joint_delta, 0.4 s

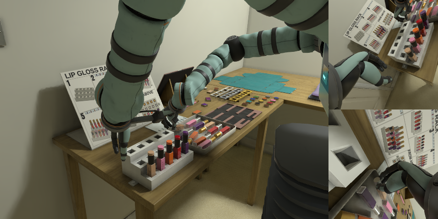R joints 80 33 -92 85 75 -104 122, 545 -145 50, -10 -35 -93, 96 -28 0, 9, tips 11 28 104, 18 50 106, 3 48 105. L joints 119 56 -147 100 35 9 76, 531 217 144, 0 0 -100, -71 71 0, 25, tips 13 -21 104, 17 -58 105, 3 -58 105. Torso joints 260. Base. Camera 224 652 466, 37 -85 -37, -92 -40 0

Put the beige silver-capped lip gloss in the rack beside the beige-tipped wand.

R507506504509510490502491t503517494i499487495m500497498 L500500500500500500500501t501500500i500500500
